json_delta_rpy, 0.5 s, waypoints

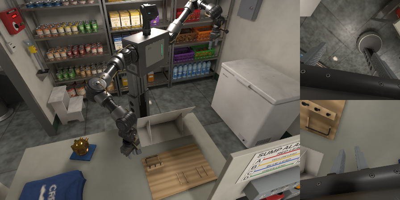R 462 -596 173, 0 0 -100, 10 -99 0, 24. L 369 520 482, 0 0 -100, 0 -100 0, 110. Base. Camera 921 -892 1023, -54 56 -63, 74 68 -4

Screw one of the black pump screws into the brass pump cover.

{"right": {"position": {"x": -1.2, "y": 0.4, "z": 0.0}}, "left": {"position": {"x": 0.0, "y": -0.6, "z": 0.4}, "rotation": {"roll": 0.1, "pitch": 0.1, "yaw": 0.0}}, "base": {"forward": -4.0, "left": -0.5, "turn_left": 12.1}}
